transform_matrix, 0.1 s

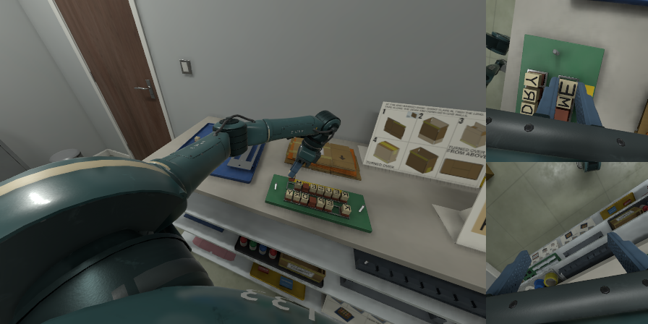R 306 -329 1148, 0 0 -100, 0 100 0, 110. L 557 248 958, -22 22 -95, 92 37 -13, 24. Base. Head 44 38. Camera 91 60 1369, 57 55 -61, 70 -72 0
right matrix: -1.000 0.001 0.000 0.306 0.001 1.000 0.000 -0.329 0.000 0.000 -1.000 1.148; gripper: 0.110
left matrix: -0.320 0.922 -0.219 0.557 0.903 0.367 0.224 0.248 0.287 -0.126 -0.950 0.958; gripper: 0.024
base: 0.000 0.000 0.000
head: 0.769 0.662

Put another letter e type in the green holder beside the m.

left matrix: -0.321 0.921 -0.220 0.557 0.902 0.368 0.226 0.248 0.289 -0.126 -0.949 0.954; gripper: 0.011
head: 0.766 0.662
